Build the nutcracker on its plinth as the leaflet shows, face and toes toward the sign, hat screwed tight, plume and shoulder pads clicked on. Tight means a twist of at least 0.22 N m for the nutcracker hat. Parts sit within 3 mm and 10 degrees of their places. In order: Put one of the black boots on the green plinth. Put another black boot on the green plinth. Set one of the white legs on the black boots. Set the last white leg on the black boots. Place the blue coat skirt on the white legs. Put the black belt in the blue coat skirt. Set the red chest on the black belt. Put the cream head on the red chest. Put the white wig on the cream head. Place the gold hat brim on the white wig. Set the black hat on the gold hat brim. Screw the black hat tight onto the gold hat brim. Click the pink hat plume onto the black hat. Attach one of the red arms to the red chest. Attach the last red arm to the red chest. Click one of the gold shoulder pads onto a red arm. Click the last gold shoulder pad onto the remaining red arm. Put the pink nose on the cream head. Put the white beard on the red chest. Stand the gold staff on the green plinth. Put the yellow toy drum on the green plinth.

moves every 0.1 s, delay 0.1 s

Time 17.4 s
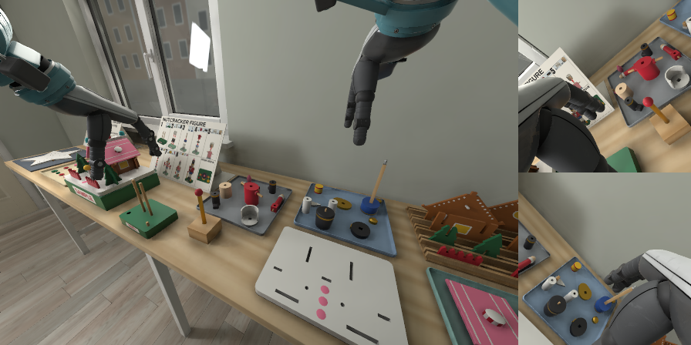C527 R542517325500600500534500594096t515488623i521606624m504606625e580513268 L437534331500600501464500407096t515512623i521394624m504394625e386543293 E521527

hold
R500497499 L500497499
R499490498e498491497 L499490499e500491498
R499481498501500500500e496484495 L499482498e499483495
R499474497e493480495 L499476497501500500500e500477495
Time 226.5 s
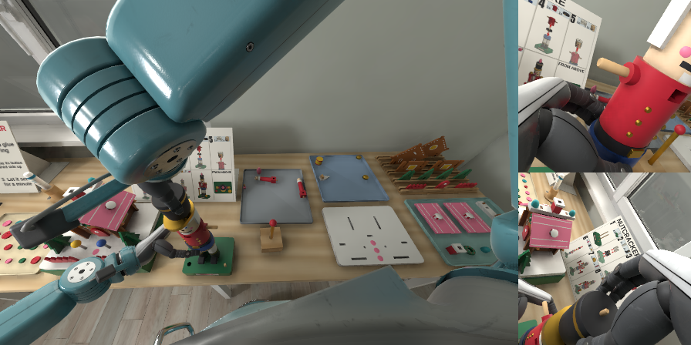C548 R461565295500600500436499576050t515513625i524579626m506578626e539482293 L459619296594535501500502400048t515485625i524422626m507422626e380581212 E484548

Rt500494500i500506500m500508500 Lt501476495i498512498m499513496
Rt501493500i500507500m500508500
Rt500496500
Ri499502500
R500500500500493499500
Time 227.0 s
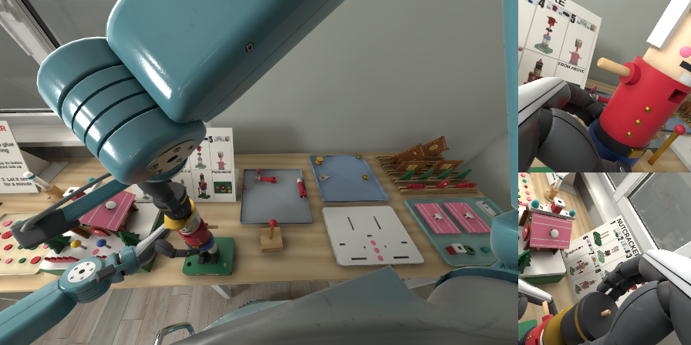C548 R461566295500600500436499576064t515507625i524586626m506586626e539482293 L460619296594535501500502400042t515482624i523425625m506425625e380581212 E484548

R500500500499473499500 Lt502482497i499509499m500510498
R501500500499457500500t500501500e531521533 Lt502485498i500508499m500509498
R502500501500454500500 Lt502486498i500507499m500508499
R501500500500457500500e524537536 Lt502487498i500506499m500507499
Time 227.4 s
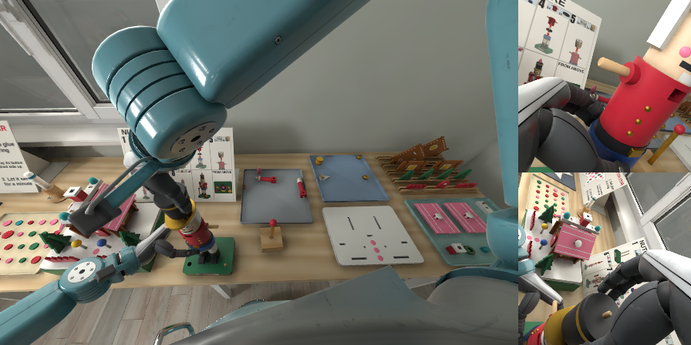C548 R461566295501600500413501550064t515507625i524586626m506586626e546486301 L460619296594535501500502400043t514482624i524424625m507425625e380581212 E484548

R499500500499459501500 Lt502489498i499504499m500506499
R500500501499459501500 Lt502490499m500505499
R500500501500458500500 Lt502491499i499504500
R500500501500455500500 Lt502489499i499505500
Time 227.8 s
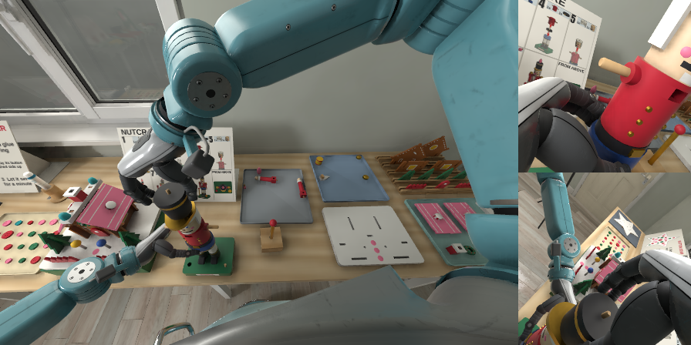C548 R461565295500600499401500490064t515507625i524586626m506586626e554504316 L460619296594535501500502400044t514483624i524424625m507425626e380581212 E484548

R499501500500451500500e478544513
R500501500500448500500 Lt501491499
R500500499500446501500 Li500504499
R500500500500446501500e454517492
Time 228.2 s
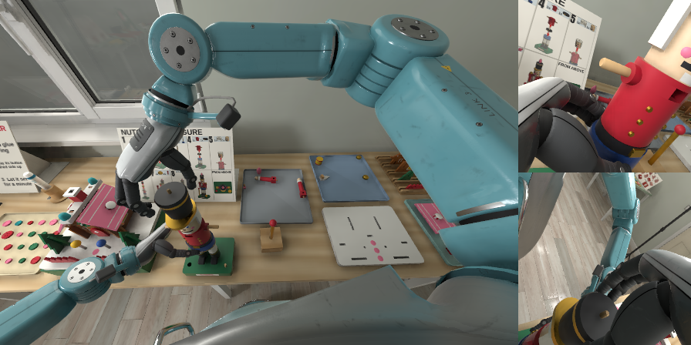C548 R461565295501600499431500428064t515507625i523586626m506586626e546524322 L460619296594535501500502400045t514484625i523424626m507424626e380581212 E484548

R500500500501449500500t500501500m500498500e453503486 Lt501488498i500505499
R499500499501466500500t500507500i500494500m500492500 Lt501484497i499507499m499508498
Rt500511500i500490500m500488500 Lt501480497i499509499m499510498
Rt500511500i500490500m500493500 Lt502477496i499510499m499511497
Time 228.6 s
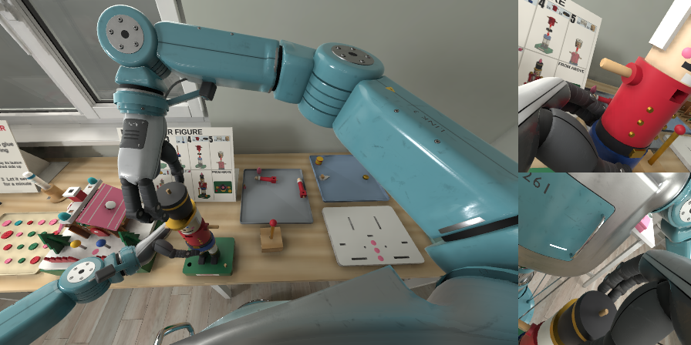C548 R461565294500600498492498400060t515509625i523585626m506584626e529528318 L460619296594535501500502400047t514485624i524423625m507423626e380581212 E484548

R501500501501500499500t500498500i500495500m500494500 Lt502476495i499511498
Rt500506499i500497499m500496498
Rt501518497i499492498m500492497 Lm500512496
Rt502530494i499486497m500486496 Lt502482497m500510498
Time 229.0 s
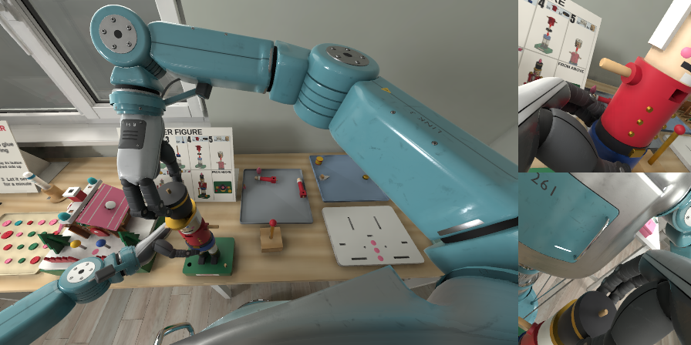C548 R461565294501600499494499400051t515511625i524578626m506576626e528528317 L460619296594535501500502400042t514482624i524424625m506425625e380581212 E484548

Rm500486496 Lt502484497i499508499m500509498
Ri499486497m500485496 Lt502484497
R500500500500503500500t502526494i498486498 Lt502485498i499507499m500508498
R500500500501520500500e520495507
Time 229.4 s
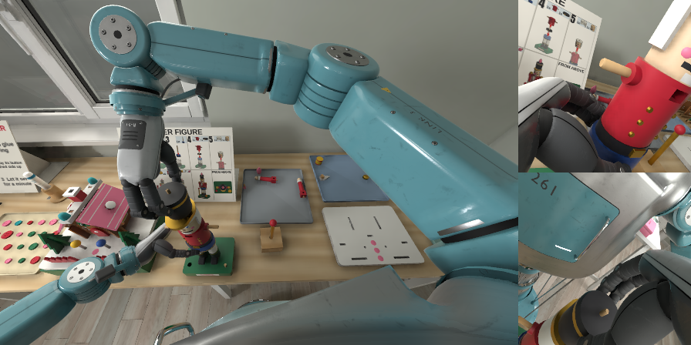C548 R461565294501600499493499400045t515515624i524576625m506575625e528528317 L460619296594535501500502400045t514484624i524423625m507424626e380581212 E484548

R500500501501540500500 Lt502483498
R501500501501551500500e548483511 Lt502480497i499509499m499510498
R501501501500554500500t502526495i498487498m500486497 Lt502477496i499511499m499511497
R500501500500553500500e539467498 Lt502475495i499512498m499512497
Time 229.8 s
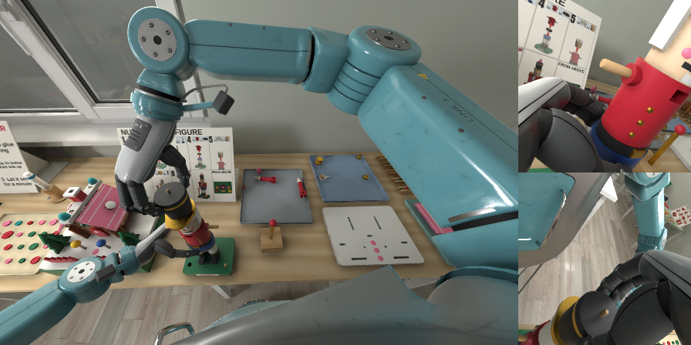C548 R461566295501600500439501421043t515516624i524574625m506574625e541524321 L459619296594535501500502400048t514485625i524422625m506423626e380581212 E484548

R500500500500551501500t501522496i499489498m500488497
R500500500500547501500t501520496i499490498m500489497e518447480
R500500499500544500500t501519496i499491498
R500500499500542500500t501520497
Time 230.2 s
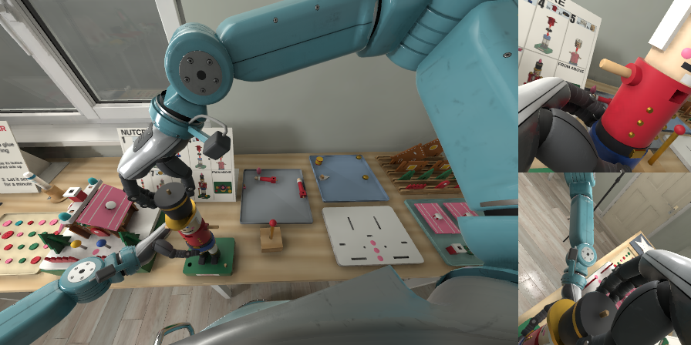C548 R461566295501600500402501481046t515514624i524575625m506574625e553507317 L459619296594535500500502400048t514485625i524423625m506423626e380581212 E484548

R500500499500541500500t501523496
R500500500500541500500 Lt502477496m500512497
R500500500500545500500i499492499m500489497e475471461 Lt502480496i499510498
R500500500500550500500t502520497m500489498e472489477 Lt502481497i499509499m500510498
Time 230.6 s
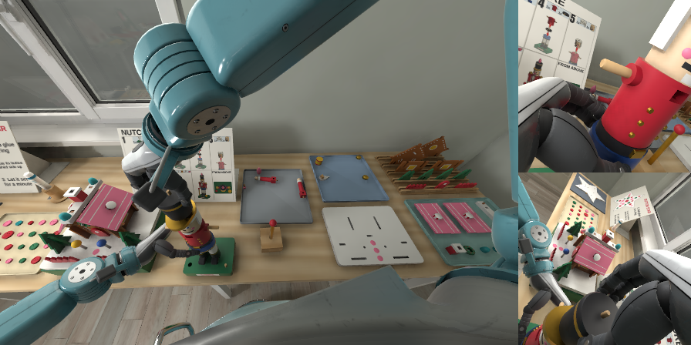C548 R461566295501600500409501541043t515516624i524573625m506574625e548484299 L460619296594535501500502400045t514484624i524424625m506424625e380581212 E484548

R500500500500539501500t502519497i499492499e477499490 Lt502482497m500509498
R499499500500519501500t502517497i499493499m499491498 Lt501484497i500507499
R500500500500505500500t502515498i499494499 Lt501486498i500507499m500507498
Rt502514498i499494499m500492498 Lt501486498i500506499
